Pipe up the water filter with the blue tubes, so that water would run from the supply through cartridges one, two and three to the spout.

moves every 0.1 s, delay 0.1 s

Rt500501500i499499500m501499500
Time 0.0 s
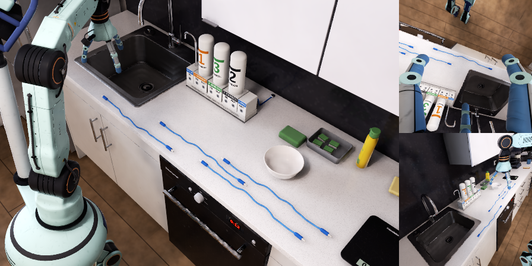C545 R419698541500600500443500582142t500418647i571541647m429541647e398648457

Rt500502500i495497501m505497501
Rt500520506i482490506m518490506
Rt500527507i482490505m518490505
Rt500527506i481489504m519489504
Rt500523502i481489502m519489502
Rt500516500i481489500m519489500
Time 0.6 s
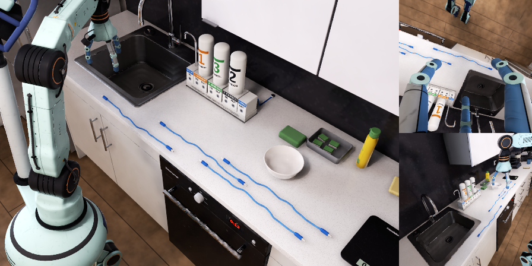C545 R419698541500600500443500582097t500446654i550529652m450529652e398648457

Rt500512499i482489499m518489499
Rt500510498i482490498m514492498
Rt500510496i482490496m511494497
Rt500511496i482490495m508496497
Rt500510495i483490494m506497497
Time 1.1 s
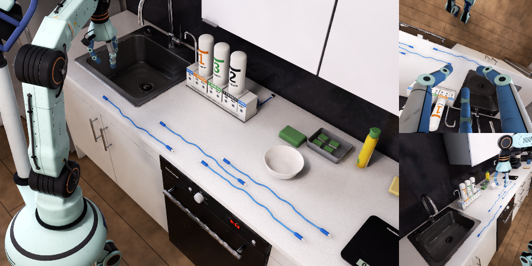C545 R419698541500600500443500582045t500467651i523513650m473516650e398648457

Ri484490492m505497497
Rt500504498i484491491
Ri485491490
Ri486492489
Ri488493489
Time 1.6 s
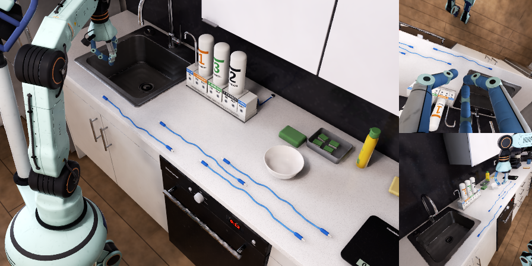C545 R419698541500600500443500582018t500475647i499499638m479512647e398648457

Ri491495490
Ri494497492
R500502500i496498493
R500508500i497499494e500508500
R500516500i498499494e501518500
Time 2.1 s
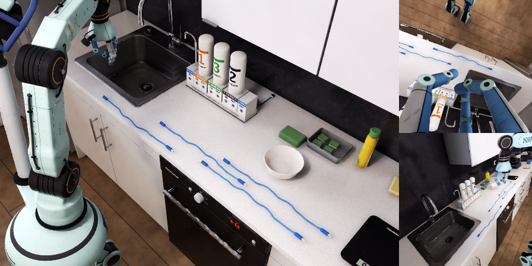C545 R419698541500600500443500582026t500475647i487493624m479512647e398648457

R499522499i499499494e501525501
R498524499500500500500e501525500
R500525500e501523500
R501522501e501522500
R501520500t500502498e501521500
